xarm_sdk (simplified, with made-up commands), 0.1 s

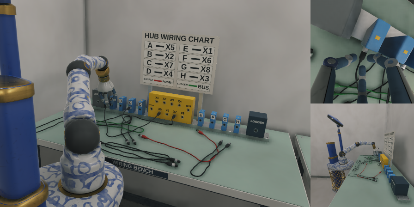R 610 405 72, 28 5 -96, 14 -99 -1, 26, tips 0 -22 147, 17 11 146, -18 10 146. Base. Camera -446 -586 545, 80 51 -31, 55 -83 6
arm.set_servo_cartesian([610.4, 404.6, 72.3, -179.6, -16.2, 8.0])
arm.set_gripper_position(157)
arm.move_thumb(0.0, -22.3, 146.6)
arm.move_index(17.0, 11.2, 146.3)
arm.move_middle(-17.9, 10.4, 146.4)
base.move(0.0, 0.0, 0.0)

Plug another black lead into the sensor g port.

arm.set_servo_cartesian([601.4, 403.0, 93.0, -179.7, -16.2, 8.0])
arm.set_gripper_position(170)
arm.move_thumb(0.0, -23.0, 146.5)
arm.move_index(19.3, 10.7, 146.5)
arm.move_middle(-18.9, 11.4, 146.4)
base.move(0.1, 0.0, 0.0)
